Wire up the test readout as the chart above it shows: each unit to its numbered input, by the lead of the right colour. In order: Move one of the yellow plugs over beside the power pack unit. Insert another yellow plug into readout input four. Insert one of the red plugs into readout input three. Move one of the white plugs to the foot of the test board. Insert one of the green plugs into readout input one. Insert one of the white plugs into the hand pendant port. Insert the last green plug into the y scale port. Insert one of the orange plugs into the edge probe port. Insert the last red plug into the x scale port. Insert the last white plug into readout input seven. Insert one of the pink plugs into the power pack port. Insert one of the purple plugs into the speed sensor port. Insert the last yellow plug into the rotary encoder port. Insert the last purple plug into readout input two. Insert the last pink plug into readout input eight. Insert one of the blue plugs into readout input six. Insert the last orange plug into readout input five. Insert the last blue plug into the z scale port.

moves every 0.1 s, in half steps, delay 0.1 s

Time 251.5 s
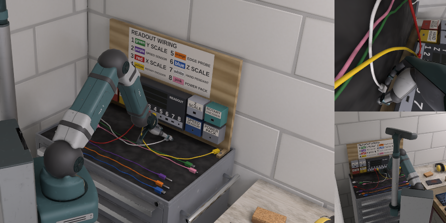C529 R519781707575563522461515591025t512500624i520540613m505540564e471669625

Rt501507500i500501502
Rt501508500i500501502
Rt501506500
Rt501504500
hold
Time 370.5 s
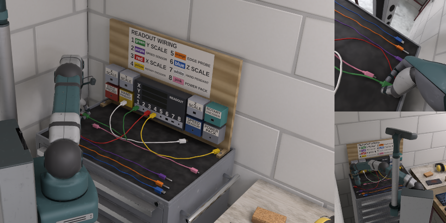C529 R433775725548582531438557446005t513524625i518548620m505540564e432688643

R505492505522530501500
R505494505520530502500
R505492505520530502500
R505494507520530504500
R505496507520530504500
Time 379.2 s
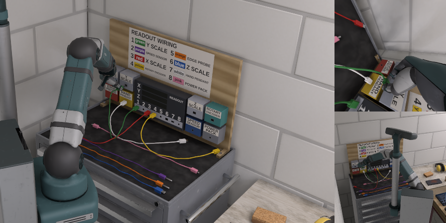C529 R467746741558574535438512577001t516531625i517553621m505540564e447660625

hold
hold
Rt499493500i500499500
Rt499490500i500499500
Rt499490499i500501500
Rt500492499
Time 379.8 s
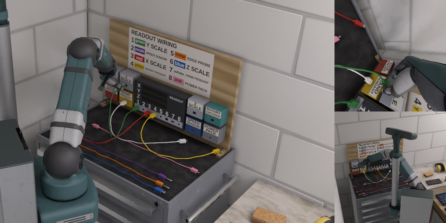C529 R467746741558574535438512577010t515521624i517553621m505540564e447660625

Rt500501500i500501500
Rt501506500i500499500
Rt501507500i500499500
Rt500505500
hold
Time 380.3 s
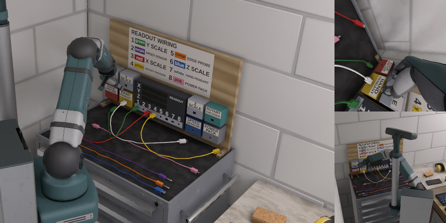C529 R467746741558574535438512577006t515526624i517553621m505540564e447660625

hold
Rt500501500
hold
Ri502489495
hold
Ri502490494
Ri501494496
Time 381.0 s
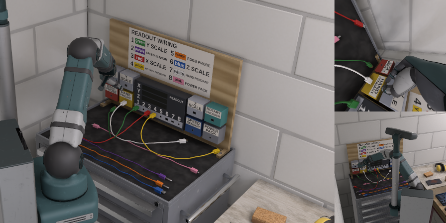C529 R467746741558574535438512577000t515527624i519544617m505540564e447660625

hold
hold
hold
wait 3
Rt498484500i500502503
Rt497481500
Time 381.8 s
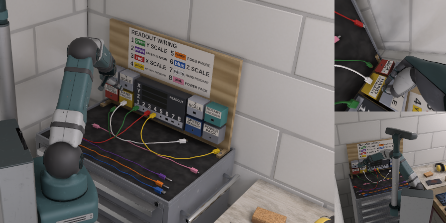C529 R467746741558574535438512577000t515525624i520540614m505540564e447660625

Rt498482500i500503503
Rt499489500
Rt499493500i501501501
Rt499495500
hold
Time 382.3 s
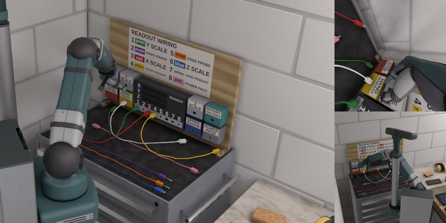C529 R467746741558574535438512577023t512504625i521543618m505540564e447660625

hold
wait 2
R484504500500498500500
R468512502502496500500
R453524504506494503500
R444536509508494503500
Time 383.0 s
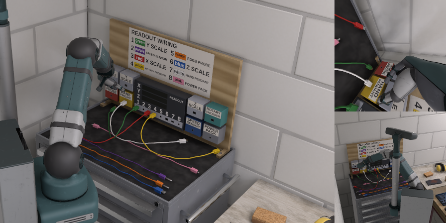C529 R462748742557574537436511576023t512503625i521543618m505540564e445661626

R449548518510496503500
R461560523509498505500
R475566525509500505500
R483568524509502505500
R494566530510502503500
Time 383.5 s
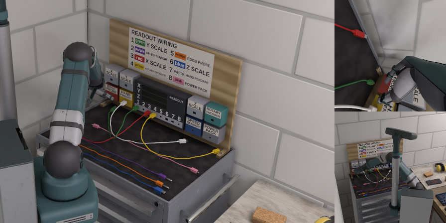C529 R452763747553573544435502576023t512503625i521543618m505540564e442671634

R506562535506502503500
R512548532504502500500
R513532524502502500500
R507514511
R502504502
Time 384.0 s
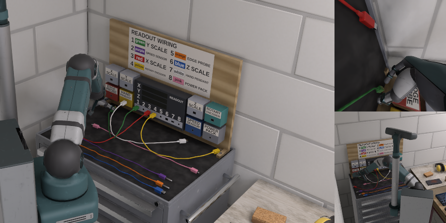C529 R454776755553572545436498577023t512503625i521543618m505540564e443682641

hold
R500498500
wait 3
R502502500
R506506501
R508508501
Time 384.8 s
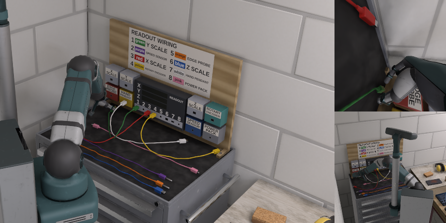C529 R454777755553572545436498577023t512503625i521543618m505540564e444683641

R506508503
R504506502500500500500
R503508504
R503508506
R503506506
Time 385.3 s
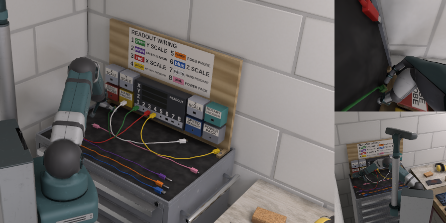C529 R455779757553572545437499577023t512503625i521543618m505540564e444685642

R501506504
R501506504
hold
hold
hold
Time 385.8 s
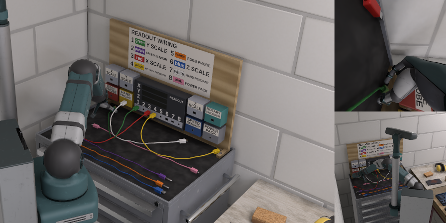C529 R456780758553571545437499577023t512503625i521543618m505540564e444687643

hold
hold
R502500500
R502500498500500500500
R502500498
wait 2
Rt502509500
Rt502514500
hold
